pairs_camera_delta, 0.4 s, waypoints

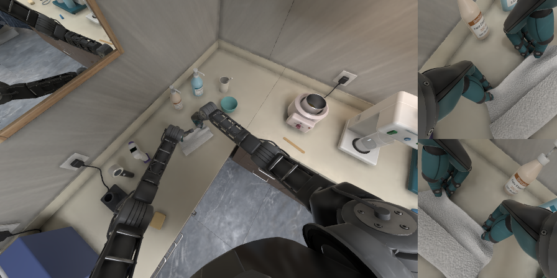R -62 -84 905, 15 51 85, -76 -50 43, 2, tips 15 34 126, 23 51 126, 3 50 127, -12 47 121. L -173 -2 870, 11 54 84, 45 72 -52, 0, tips 14 -35 125, 22 -52 126, 4 -50 127, -12 -47 122. Base. Camera 1696, 0 -39 -92

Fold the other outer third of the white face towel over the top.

R: position x=+3 y=+7 z=-5 rotation rx=+2.2 ry=-2.9 rz=+0.7 grip=-2 thumb thumb_x=+1 thumb_y=+18 thumb_z=-5 index index_x=-2 index_y=-9 index_z=-3 middle middle_x=+1 middle_y=-8 middle_z=-4 ring ring_x=+0 ring_y=+0 ring_z=+0 | L: position x=+4 y=+4 z=-5 rotation rx=+4.0 ry=-2.1 rz=+0.9 grip=-1 thumb thumb_x=+2 thumb_y=-17 thumb_z=-6 index index_x=-1 index_y=+9 index_z=-4 middle middle_x=+0 middle_y=+7 middle_z=-4 ring ring_x=+0 ring_y=+0 ring_z=+0 | base forward=+0 left=+0 turn_left=+0.0
